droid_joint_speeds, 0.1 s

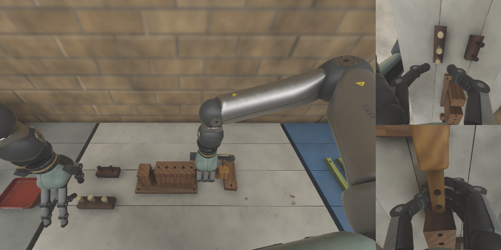R joints 97 32 -112 121 -70 -2 7, 413 -126 94, -2 2 -100, -98 18 3, 18, tips 0 -20 144, 23 16 146, 0 16 147, -23 16 147. L joints 126 61 -131 131 -73 7 -35, 397 305 174, 0 0 -100, 98 -17 0, 30, tips 0 25 145, 23 -103 129, 0 -23 146, -23 -102 129. Torso joints 754. Base. Camera 134 -13 681, 68 -12 -73, -17 -99 0

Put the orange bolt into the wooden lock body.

[0.00, 0.00, 0.00, 0.00, 0.00, 0.00, 0.00, 0.85, 0.000, -0.035, 0.010, 0.000, 0.020, 0.005, 0.000, 0.025, 0.005, 0.000, 0.020, 0.005, 0.00, 0.00, 0.00, 0.00, 0.00, 0.00, 0.00, 0.76, 0.000, 0.000, 0.000, 0.000, 0.000, 0.000, 0.000, 0.000, 0.000, 0.000, 0.000, 0.000, 0.000, 0.000, 0.000, 0.00]
